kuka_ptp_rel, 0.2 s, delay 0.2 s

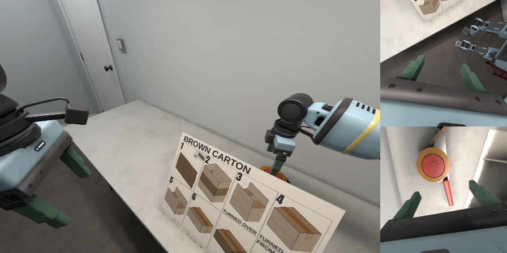R joints 109 47 -82 88 87 -94 150, 557 -296 968, 0 0 -100, -94 33 0, 107. L joints 133 60 -79 132 118 -94 -2, 335 208 1122, 3 -17 -98, -98 -19 0, 80. Torso joints 435. Base. Head 0 34. Camera 187 0 1365, 83 0 -56, 0 -100 0

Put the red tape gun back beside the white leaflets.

R: PTP_REL {A1 1.65, A2 3.40, A3 0.98, A4 1.06, A5 0.73, A6 -3.63, A7 1.62}
R: GRIP(110.0)
L: PTP_REL {A1 -0.02, A2 0.03, A3 -0.01, A4 -0.02, A5 -0.02, A6 0.00, A7 -0.06}
